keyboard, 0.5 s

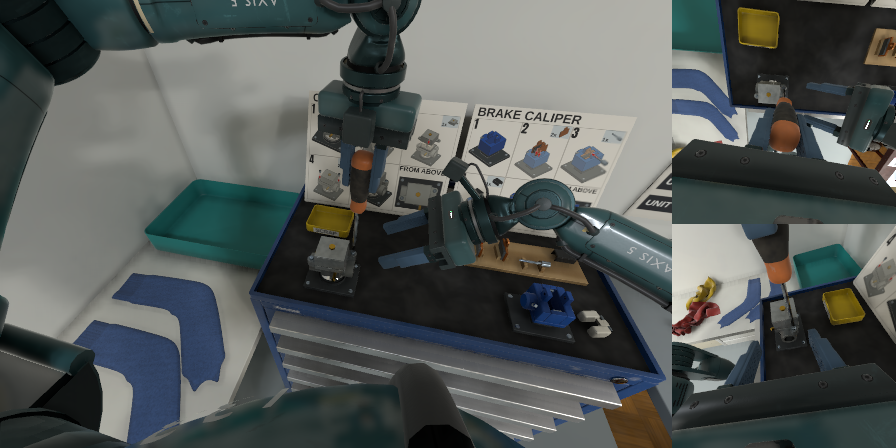R 89 347 311, -81 55 18, 21 0 98, 66. L 36 236 335, -2 100 4, 93 3 -37, 29. Base. Head 15 44. Camera 473, 0 70 72, 100 0 0

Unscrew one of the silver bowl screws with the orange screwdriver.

L> a3 e64 j1 x29
